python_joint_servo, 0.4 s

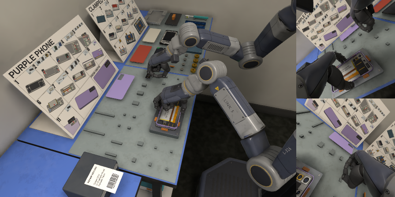R joints 33 29 -54 95 9 -79 25, 538 -151 50, -1 0 -100, 100 1 -1, 0, tips 18 39 106, 20 50 107, 6 44 65, -10 42 57, -22 41 52. L joints -28 14 -13 101 -21 -86 37, 441 -1 39, 0 1 -100, -100 -1 0, 73, tips 15 -4 125, 23 -92 126, 6 -92 126, -10 -43 56, -22 -42 51. Torso joints 581. Base. Camera 346 537 636, 23 -67 -71, -95 -30 -3
right.servo_j([0.568, 0.510, -0.937, 1.663, 0.158, -1.374, 0.438])
right.gripper.move(0.000)
right.move_thumb(0.018, 0.039, 0.106)
right.move_index(0.020, 0.050, 0.107)
right.move_middle(0.006, 0.044, 0.065)
right.move_ring(-0.010, 0.042, 0.057)
right.move_little(-0.022, 0.041, 0.052)
left.servo_j([-0.482, 0.245, -0.226, 1.767, -0.360, -1.505, 0.651])
left.gripper.move(0.073)
left.move_thumb(0.015, -0.004, 0.125)
left.move_index(0.023, -0.092, 0.126)
left.move_middle(0.006, -0.092, 0.126)
left.move_ring(-0.010, -0.043, 0.056)
left.move_little(-0.022, -0.042, 0.051)
torso.move(0.581)
base.move(0.000, 0.000, 0.000)

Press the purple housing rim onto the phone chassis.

right.move_thumb(0.018, 0.043, 0.104)
right.move_index(0.020, 0.048, 0.105)
right.move_little(-0.021, 0.041, 0.052)
left.servo_j([-0.473, 0.238, -0.222, 1.769, -0.350, -1.485, 0.637])
left.gripper.move(0.058)
left.move_thumb(0.015, -0.016, 0.125)
left.move_index(0.024, -0.087, 0.127)
left.move_middle(0.006, -0.085, 0.125)
left.move_ring(-0.011, -0.044, 0.056)
left.move_little(-0.021, -0.042, 0.051)
